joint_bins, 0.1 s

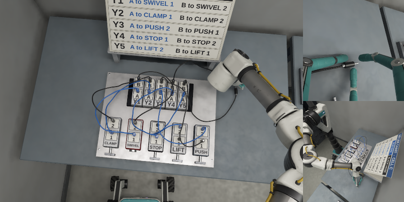R joints 88 43 -111 70 -130 70 -8, 710 -456 31, 36 -57 -74, -66 -71 23, 26, tips 0 -20 199, 17 9 200, -17 10 200. Torso joints 385. Base. Camera 310 -67 1083, 24 1 -97, 2 -100 -1

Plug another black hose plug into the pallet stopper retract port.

127 128 128 127 128 127 128 38 128 128 128 128 128 128 128 128 128 128 128 128 128
